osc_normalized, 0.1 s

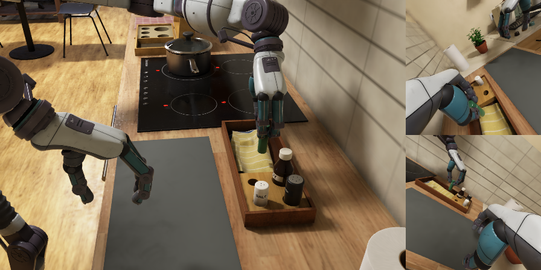R 573 -170 1054, 9 3 -100, 96 26 10, 68, tips 21 13 154, 30 102 155, 6 102 154. L 805 131 1036, 3 -5 -100, -35 94 -6, 12, tips 22 -41 153, 30 -74 154, 5 -74 154. Base. Camera 840 -619 1483, -19 82 -53, 97 23 0

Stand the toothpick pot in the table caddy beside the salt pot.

[0.000, 0.000, 0.000, 0.000, 0.000, 0.000, -0.15, 0.000, 0.000, 0.000, 0.000, 0.000, 0.000, 0.000, 0.000, 0.000, -0.012, -0.066, -0.007, -0.013, 0.003, -0.011, 1.00, 0.000, 0.000, 0.000, 0.000, 0.000, 0.000, 0.000, 0.000, 0.000, 0.000, 0.000, 0.000]
